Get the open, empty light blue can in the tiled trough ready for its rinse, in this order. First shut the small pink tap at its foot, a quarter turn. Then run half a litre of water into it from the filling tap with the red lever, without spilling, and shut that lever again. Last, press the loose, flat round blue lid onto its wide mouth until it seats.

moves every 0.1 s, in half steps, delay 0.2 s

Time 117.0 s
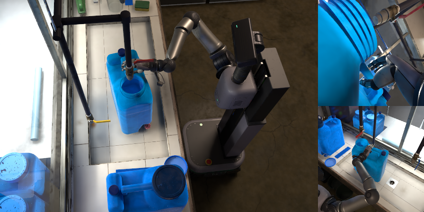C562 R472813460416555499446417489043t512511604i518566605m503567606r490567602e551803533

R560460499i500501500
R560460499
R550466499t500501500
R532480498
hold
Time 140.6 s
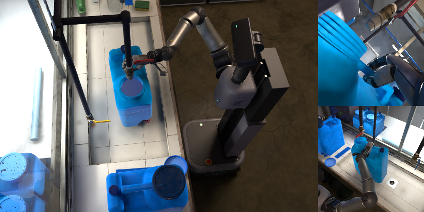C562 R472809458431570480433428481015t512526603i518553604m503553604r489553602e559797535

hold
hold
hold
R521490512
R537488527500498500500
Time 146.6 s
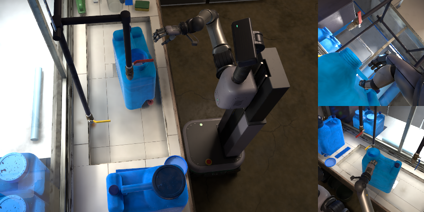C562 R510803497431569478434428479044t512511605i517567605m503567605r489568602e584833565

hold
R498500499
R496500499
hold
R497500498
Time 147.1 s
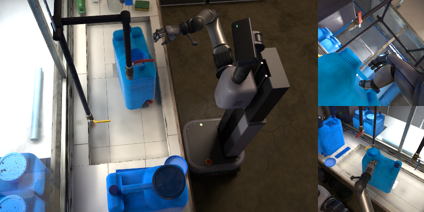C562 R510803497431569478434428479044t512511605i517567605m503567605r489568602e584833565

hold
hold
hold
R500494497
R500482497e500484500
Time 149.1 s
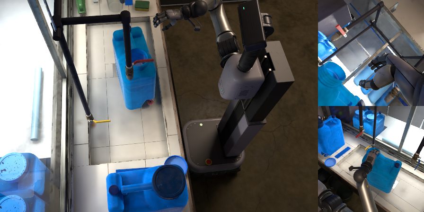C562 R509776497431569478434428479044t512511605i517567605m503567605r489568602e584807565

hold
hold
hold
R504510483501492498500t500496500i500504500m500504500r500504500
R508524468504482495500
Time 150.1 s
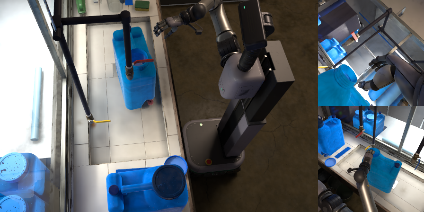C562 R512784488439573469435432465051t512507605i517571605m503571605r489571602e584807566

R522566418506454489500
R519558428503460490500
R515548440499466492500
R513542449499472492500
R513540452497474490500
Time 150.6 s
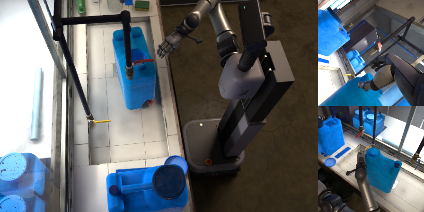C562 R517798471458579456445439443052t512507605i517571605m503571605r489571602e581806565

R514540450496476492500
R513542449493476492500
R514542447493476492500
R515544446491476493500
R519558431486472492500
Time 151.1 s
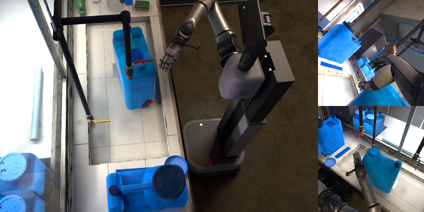C562 R520807460472580447454440435052t512507605i517571605m503571605r489571602e577803563

R525572415480468489500
R526578406476472488500
R529578403475478490500
R533578404475486490500
R532582405476496491500
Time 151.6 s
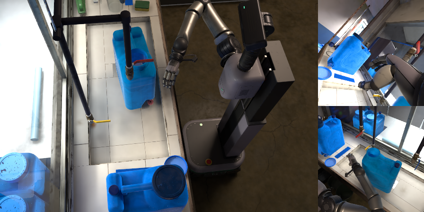C562 R525820443490573433463435434052t512507605i517571605m503571605r489572602e566800558

R530586404479506491500
R531588400479512491500
R534588397483518492500
R538586395488522493500
R541584394497526495500
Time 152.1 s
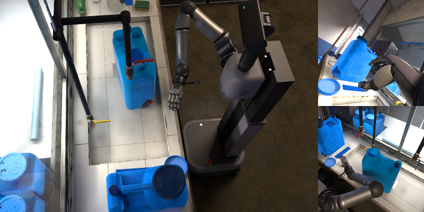C562 R532838422496561421459427446052t512507605i517571605m503571605r489572602e545787534

R542580393506528499500
R542576396517530504500e472564337
R542568403528532507500
R540562412534530509500
R536554419537530509500e522540367
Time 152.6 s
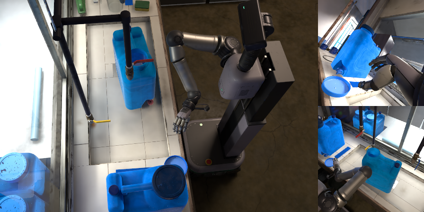C562 R540857399481563425448429453052t512507605i517571605m503571605r489572602e530800498

R534552422538528510500e532542377
R533552424538528510500e537554389
R526560429534524509500
R517570434526520506500e538592430
R504572450517512504500e527604466
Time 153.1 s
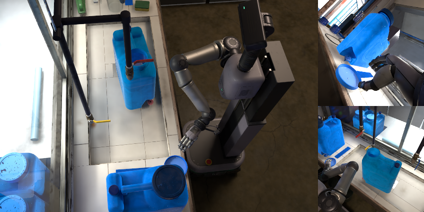C562 R546870383462578451442439447052t512507605i517571605m503571605r489572602e534810469

R496564466e519596489
R492544484e512564502
Re506532502
R498508499
R500502500500500500500
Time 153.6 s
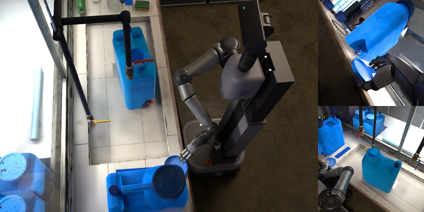C562 R546883374457582462439443445052t512507605i517571605m503571605r489572602e540829461

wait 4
R502498501
hold
R502500501
R502500501
hold
hold
R503516502e502524507
R506532505e507544511
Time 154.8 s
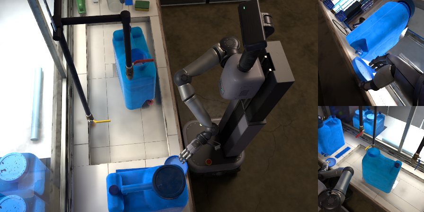C562 R546884374457582462439443445052t512507605i517571605m503571605r489572602e540829461

R505544507e510558516
R505542507e512558517
R510532510e509548517
R516518515e506538518
R522508520e505530517
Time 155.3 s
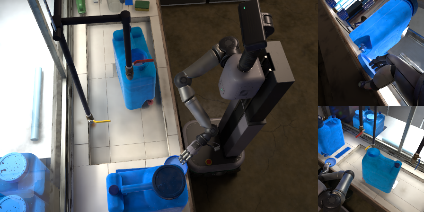C562 R547891375457582462439443445052t512507605i517571605m503571605r489572602e541837463

R527502521e503524515
R527500524e503518512
R527500524
R527500524
R527500524
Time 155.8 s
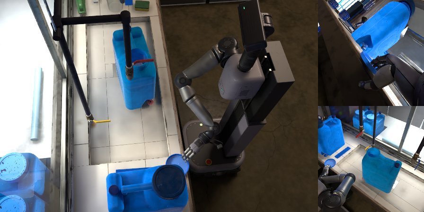C562 R552892380457582462439443445052t512507605i517571605m503571605r489572602e542844467

R525498523
R523500519
R513500510
R502500501
hold
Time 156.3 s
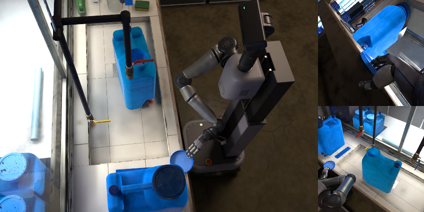C562 R558892385457582462439443445052t512507605i517571605m503571605r489572602e542845468

R495500496
hold
hold
hold
R500500500496500505500t500501500i500499500m500499500
R500502497490500510500
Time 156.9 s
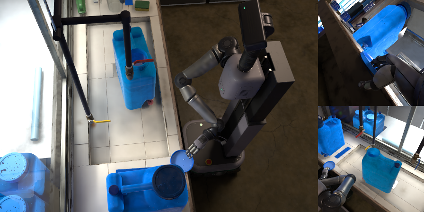C562 R557892384457582462439443445052t512507605i517571605m503571605r489572602e542845468

R498506496485500516500e513524503
R498506496481500521500e518538509
R497508498480500522500e523546513
R495508496478500524500e526546513
R495510496478500524500e525538507
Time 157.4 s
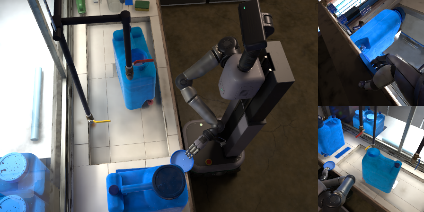C562 R556893383450574455445433451050t512508605i517570605m503570605r489572602e545850469

R497510495480500522500e525534504
R498508496482500519500e522530505
R498506496486500514500e518524507
hold
hold
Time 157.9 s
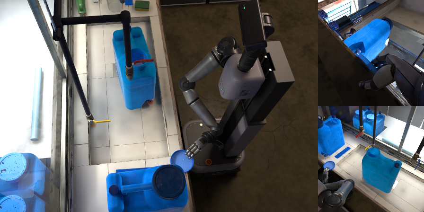C562 R555894382440559446456419461050t512508605i517570605m503570605r489572602e549856470

hold
hold
R500498500t500505500i500494500m500495500r500495500
R498496499
R497494498m500495500r500495500
R497494498t500504500i500495500m500495500r500495500
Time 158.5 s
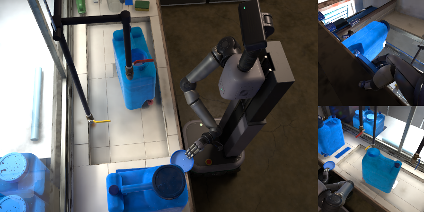C562 R555895382438555444459416464048t512509605i517569605m503570605r489571603e551858470

R497494498t500504500i500495500m500495500r500495500
R497494498t500504500m500495500r500494500
R497494498t500504500i500496500m500495500r500494500
R497494498t500504500i500496500m500495500r500494500
R498494496t500505500m500495500r500494500
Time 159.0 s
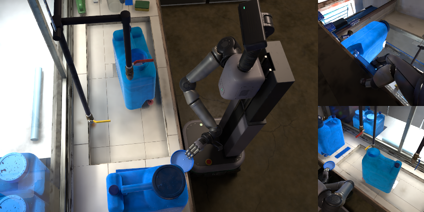C562 R554893382438555444459416464034t513515605i517561605m503562605r489562603e550858470

R498494496t500505500i500496501m500495500r500494500
R498494496t500505500m500495500r500494500
R497494498t500505500i500495500m500494500r500494500
R497494498t500505500i500493500m500494500r500494499
R497494498t500505500i500493500m500494500r500499499
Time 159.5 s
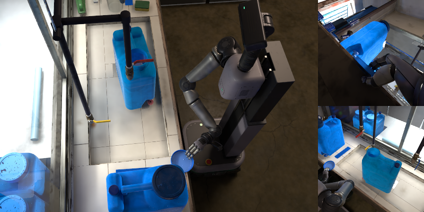C562 R553892381438555444459416464021t513522605i517556606m503555606r489554603e550857470

R497494498t500505500i500494500m500494500
R497494498i500493499m500499499
R497496498t500500499i500493499
R497496498t500508497i500495498m500496498
R498494496t501510497r501499500
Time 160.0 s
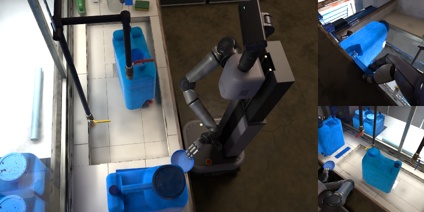C562 R553891380438554444459416464008t513528605i517547606m503549606r489551602e549856470

R498494496t501512497i500497498m500496499
Ri500495498m500497499
R498498499t501509497i499493497m500496498r500499500
Rt501510497i499492497m500495498
Rt501511496i499491497
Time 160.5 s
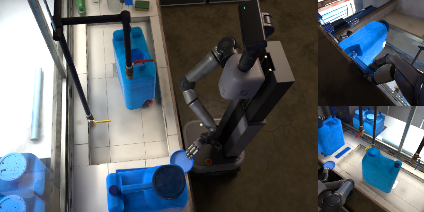C562 R552890380438554444459416464003t513531604i518546605m503547605r490550602e549856470

Rt501512496m501494498r500499500
Rt501513495i500491496
Rt501515495i500490496m501494497r500498500
Rt501516494m500493497
hold
R501498498t501517493i498489495m500492496r500498499
R500486500t502518492i498488495
R500472500t502519491i498488494r500498499
R502456504
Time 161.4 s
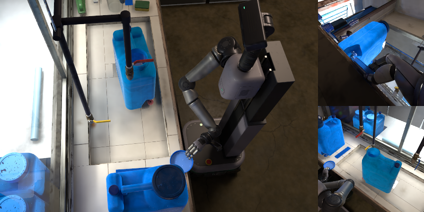C562 R552890380437554444459416464002t513532604i518545605m503547605r490547601e549856470

R504446508t502520491i499486493m501491495e481484511
R504446511
R503454510t503521490i501484493r500499500
R503470505
Rt503523489i501484492m501492496
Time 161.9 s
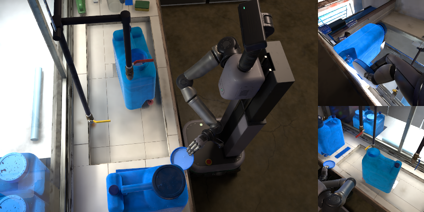C562 R553879381438555444459416464000t513533603i515545604m503544604r490545601e545852472

Rt503525488r500499500
R500498500
hold
Ri497486493r500497499
hold
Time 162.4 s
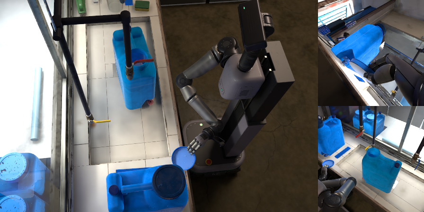C562 R553877382438555444459416464000t513533603i519543604m504544604r490545601e544851472

Re494480485
Re492466475
R493492502497500498500
R480480509492500494500
R461462517482502488500r501497499
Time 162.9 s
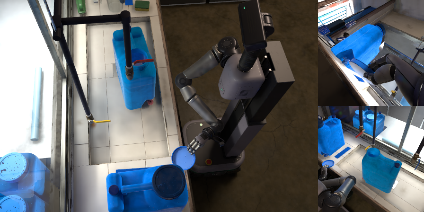C562 R553877382438554444459416464000t514532604i519543604m504544604r489544601e543849470

R443444524474504482500e469484552
R431432529467504477500e466482565
R424424531463504476500e465474569
R423422533462504474500e468466566
R424422534460504473500e472464564
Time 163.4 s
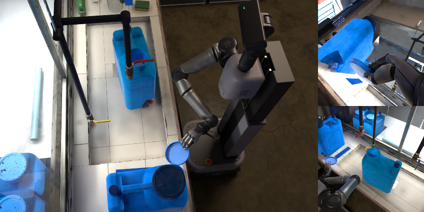C562 R543867386443552436448417478000t514532604i519543604m504544604r490544601e538844477

R430422536461504472500e478472567
R435424540463506473500
R442424544464508471500
R450424547464508471500
R457424550464510471500
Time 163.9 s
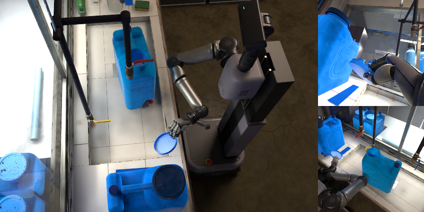C562 R526849394451542424430429506000t513532604i519543604m504543604r490543601e532837494

R460424553467512471500r500497498
R465426554467512471500
R468428556467512471500e505498548
R472430557464512471500
R477434558466514473500
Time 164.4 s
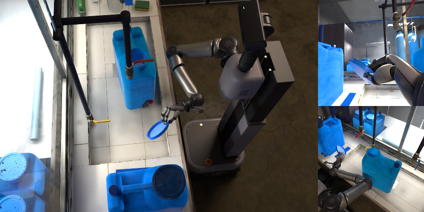C562 R517832406453532418418450527000t513532604i519543604m504543603r490542600e532834505

R482438558466514473500
R485440557466514473500
R489446552467516477500
R494456543474516482500
R498466534478516485500
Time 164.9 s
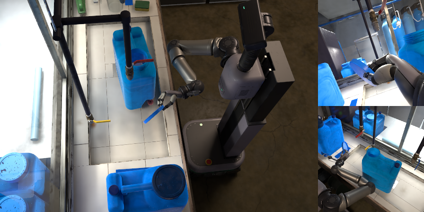C562 R513820417451522416414475544000t513532604i519543604m504543603r490542600e533834512

R500472528481516485500e499510494
R500472526483516486500
R500474526484518485500
R499472527485522483500
R499474527487522482500
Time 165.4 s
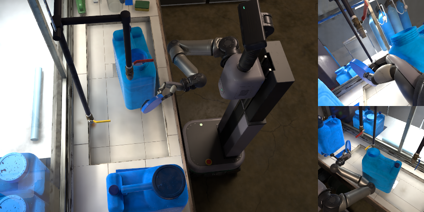C562 R512812425443515419418494557000t513532604i519542604m504543603r490542600e533835512

R500472526485520483500
R500474526484518485500
R500476526484514485500t504526487m500494497e495486491
R501478524484512485500e487430520
R501474531480514484500e487376548
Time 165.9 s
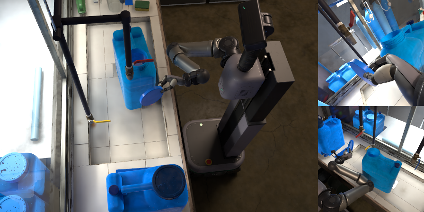C562 R511807431434514427427511568000t513532604i519542604m504543603r490542600e532834507

R499470543474518482500
R500466551469522478500
R502466552465522477500e516402551
R502464552463522479500e520416552
R503466551462520480500e519450546
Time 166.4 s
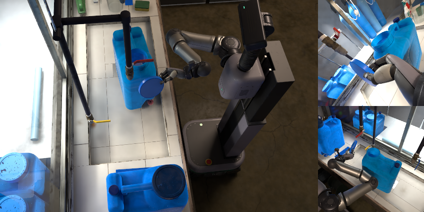C562 R511801440427510433439533572000t514532604i519542604m505543603r490542600e530815514

R501468550461518482500e520470542
R500470548462516483500e521480545
R498472547461516484500e524480544
R499474546460518486500e525480543
R498478542460516489500e528482542
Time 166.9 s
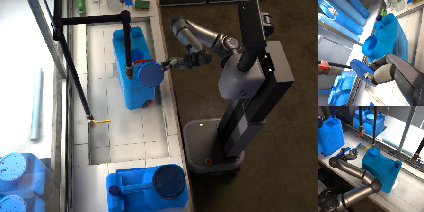C562 R510794452419503442455561566000t514532604i519542604m505543603r490542600e535803524

R497482539460516489500e528486542
R495486535461514492500e529488544
R495488535461514492500r501497498e532488543
R495488532461514492500e532490543
R495488532461514492500e535490543
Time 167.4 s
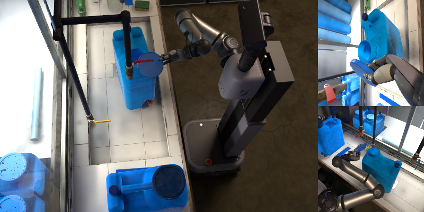C562 R509789461412494452468582548000t514532604i519542604m505543603r490542600e540800534

R495488532460514489500r500499499e537486540
R494488533461516484500e537484534
R495486532462518480500e529488528
R493486531463518479500e524492522
R488490531465518477500e524494522
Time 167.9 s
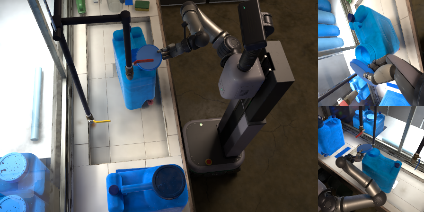C562 R508787469407489465480595525000t514532604i519542604m505543603r491542599e548797543

R478496531466516478500e524498522
R463506527472512483500
R448518520485508490500
R442526512492504497500
R444526506
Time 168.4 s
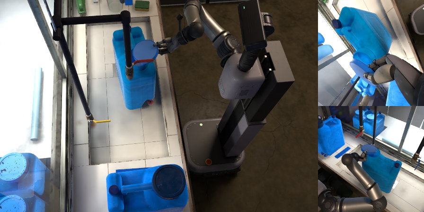C562 R502787477402497478497600501000t514532604i519542604m505543603r491542599e553797548

R459520503
R479512501500500500500
hold
hold
hold
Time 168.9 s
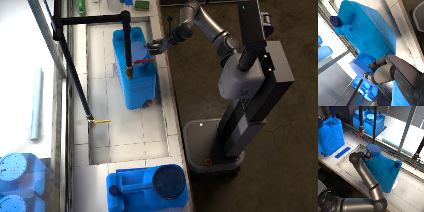C562 R493791479402498479498600500000t514532604i519542604m505543603r491542599e553799549

hold
hold
R502498494
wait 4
R500502497501500496500t504527486i497487494
R497508498500500490500
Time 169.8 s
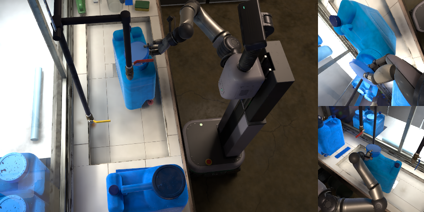C562 R493791478402498479498600500000t514532604i519542604m505543603r491542599e553799548

R492512497501500486500
R491514498501500486500
R496516499502500488500i498488494r500499500
R501516498
R507512498
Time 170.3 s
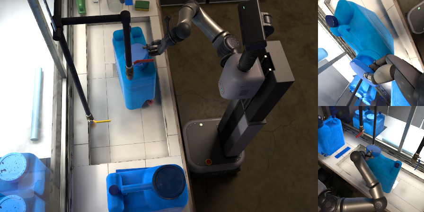C562 R492793478402505479505600500000t514532604i518542604m505543603r491542599e552799547

R511508499i494486492m499494497
hold
hold
Ri497488494r500497498
Ri498489495
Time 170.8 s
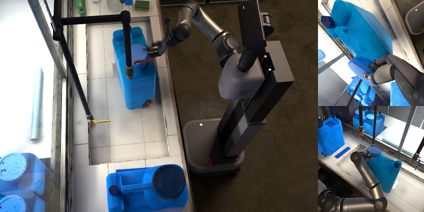C562 R493796478402507479507600500000t514531604i518542604m503543603r490543600e552800548

hold
hold
Rt502515494i499494497m500497498r500499500
Rt500499500i500499500m500499500r500500501
Rt500498500i500501500m500502500r500502500
